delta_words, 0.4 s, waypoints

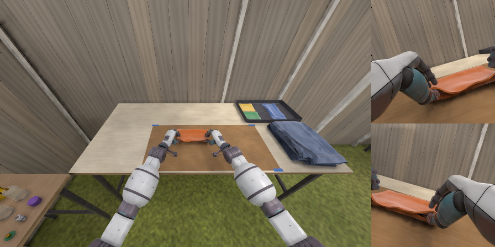R 164 705 619, -39 75 54, 0 -58 81, 14, tips 21 41 153, 30 75 155, 5 75 155. L -57 703 620, 39 74 54, 1 59 -81, 14, tips 21 -40 153, 30 -75 155, 6 -75 155. Base. Head 0 42. Camera 1550, 0 67 74, 100 0 0

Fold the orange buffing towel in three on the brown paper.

R right 9 up 13 near 33 tipaway 0t500500500i500501500m500500500 L left 9 up 12 near 34 close 1t500500500i500499500m500500500 B500500500 E500500
